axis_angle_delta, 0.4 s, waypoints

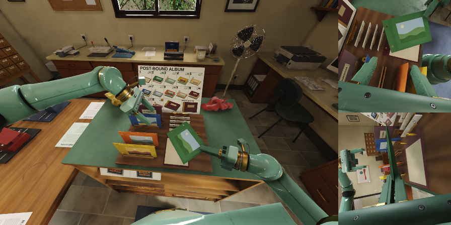R 327 -180 120, 56 78 -27, 1 -33 -94, 4. L 468 34 208, -14 -58 -80, -98 20 2, 70. Base. Head -7 46. Camera 124 -10 570, 69 -8 -72, -12 -99 0

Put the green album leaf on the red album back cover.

right position: -3.3 3.5 -1.7; rotation: 0.53 0.13 -0.84 22.0; gripper: 0.0
left position: -2.0 -9.5 -5.7; rotation: 0.94 -0.33 0.05 2.1
base: 0.0 0.0 0.0
head: -0.1 0.1
